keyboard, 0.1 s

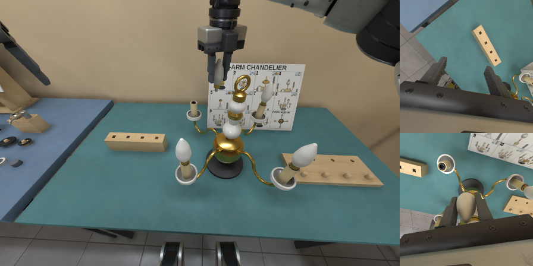R 53 171 401, -1 100 0, 91 1 41, 33. L -354 120 244, -8 98 20, 77 -7 64, 76. Base. Head 0 46. Camera 477, 0 72 70, 100 0 0

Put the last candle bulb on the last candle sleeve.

R> x33 B 9 0 2.5
